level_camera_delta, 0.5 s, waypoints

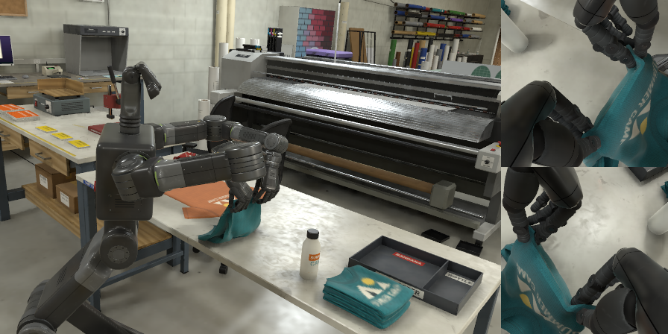R -19 621 1454, -31 88 37, 91 39 -16, 0, tips 7 37 124, 21 48 125, 5 55 127, -13 47 122, -27 49 110. L 56 630 1545, -39 88 28, -23 -38 89, 0, tips 20 -39 124, 21 -55 127, 3 -51 125, -13 -47 121, -28 -49 109. Base. Camera 778, 2 31 95, 100 -6 0

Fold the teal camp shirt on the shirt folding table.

R533538470501500502500t512531487i498485493m500487494r500501500l500500500 L533536470502500502500t499472486i499522490m501506497r500500500l500500500 B500500500
